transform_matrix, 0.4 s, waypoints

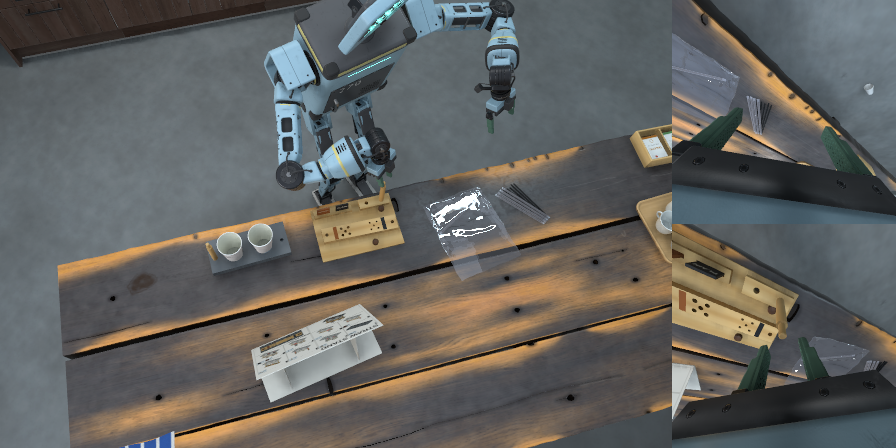R 425 -87 958, 23 10 -97, -40 92 0, 40. L 445 404 997, 33 9 -94, -26 96 -1, 110. Base. Camera 1168 -717 2741, -35 20 -92, 50 87 0
right matrix: -0.887 -0.401 0.228 0.425 -0.389 0.916 0.097 -0.087 -0.248 -0.002 -0.969 0.958; gripper: 0.040
left matrix: -0.906 -0.265 0.331 0.445 -0.251 0.964 0.086 0.404 -0.341 -0.005 -0.940 0.997; gripper: 0.110
base: 0.000 0.000 0.000

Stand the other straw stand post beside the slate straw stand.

right matrix: -0.887 -0.401 0.228 0.424 -0.388 0.916 0.099 -0.086 -0.249 -0.001 -0.969 0.913
left matrix: -0.906 -0.265 0.331 0.445 -0.251 0.964 0.085 0.404 -0.341 -0.006 -0.940 0.997
